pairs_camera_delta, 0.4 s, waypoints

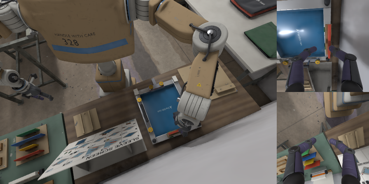R -519 38 763, 7 41 91, 99 7 -11, 37, tips 0 -27 146, 0 26 146. L 196 165 670, 8 40 91, 31 86 -40, 34, tips 0 25 146, 0 -25 147. Base. Camera 836, -7 -41 -91

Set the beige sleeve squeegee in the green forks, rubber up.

R: position x=+0 y=+0 z=+0 grip=-1 thumb thumb_x=+0 thumb_y=+0 thumb_z=+0 index index_x=+0 index_y=+1 index_z=+1 | L: position x=-64 y=-116 z=+43 rotation rx=-0.4 ry=-0.5 rz=+0.3 grip=+1 thumb thumb_x=+0 thumb_y=+0 thumb_z=+0 index index_x=+0 index_y=-1 index_z=+0 | base forward=+0 left=+0 turn_left=+0.0
